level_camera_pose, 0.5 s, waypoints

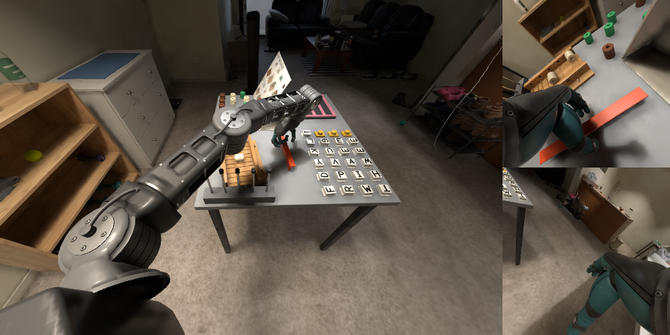R 409 397 -280, 0 100 0, 89 0 45, 96, tips 15 -12 123, 21 106 124, 4 106 125, -13 107 122. L 159 512 609, 26 97 3, 96 -26 11, 53, tips 15 -12 124, 23 -80 125, 6 -80 125, -10 -40 66. Base. Head 63 49. Camera 560, 0 75 66, 100 0 0
R602599180500600500589500545096t500500500i500500500m500500500r500500500 L540628402526597503596474511053t500500500i500500500m500500500r500500500 B500500500 E500500

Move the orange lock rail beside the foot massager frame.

R602600180 L540632402526597503596474511042t500495500i500504500m500504500 E499500
